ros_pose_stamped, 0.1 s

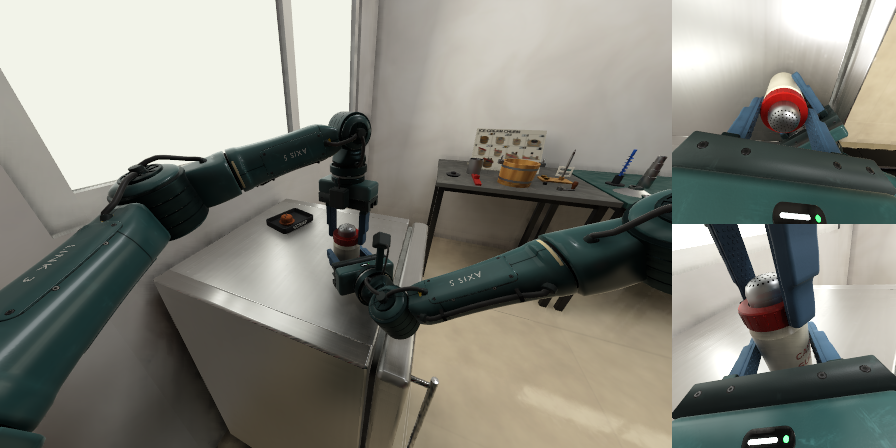R 545 77 903, 86 49 -14, 50 -87 0, 60. L 536 73 957, -1 -1 -100, -34 -94 1, 61. Base. Camera 119 17 1208, 87 17 -47, 19 -98 0
right_pose: {position: {x: 0.5448, y: 0.0773, z: 0.9029}, orientation: {x: -0.730, y: -0.194, z: -0.634, w: 0.169}}
right_gripper: {position: 0.0596}
left_pose: {position: {x: 0.5365, y: 0.0727, z: 0.9569}, orientation: {x: 0.985, y: -0.174, z: -0.004, w: 0.005}}
left_gripper: {position: 0.0613}
base: {forward: 0.0000, left: 0.0000, turn_left: 0.000}

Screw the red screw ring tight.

right_pose: {position: {x: 0.5450, y: 0.0774, z: 0.9029}, orientation: {x: -0.730, y: -0.194, z: -0.634, w: 0.169}}
right_gripper: {position: 0.0496}
left_gripper: {position: 0.0495}
base: {forward: 0.0000, left: 0.0001, turn_left: 0.000}
